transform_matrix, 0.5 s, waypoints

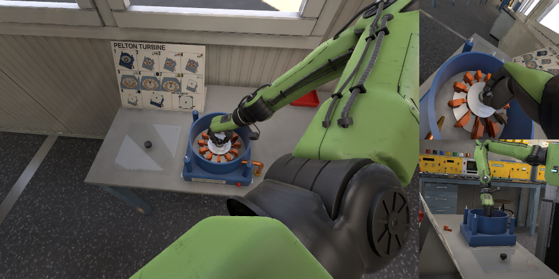R 372 -293 121, 0 0 -100, 77 64 0, 13, tips 14 32 124, 24 58 126, 6 61 125, -10 40 61. Base. Head -37 57. Camera 106 -42 696, 43 -33 -84, -61 -80 0
matrix: -0.642 0.767 -0.001 0.372 0.767 0.642 0.001 -0.293 0.001 0.000 -1.000 0.121; gripper: 0.013; thumb: 0.014 0.032 0.124; index: 0.024 0.058 0.126; middle: 0.006 0.061 0.125; ring: -0.010 0.040 0.061
base: 0.000 0.000 0.000
head: -0.651 1.001

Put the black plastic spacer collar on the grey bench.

matrix: -0.642 0.767 -0.001 0.372 0.767 0.642 0.001 -0.294 0.001 0.000 -1.000 0.137; gripper: 0.000; thumb: 0.017 0.043 0.121; index: 0.023 0.051 0.124; middle: 0.006 0.056 0.123; ring: -0.010 0.041 0.057
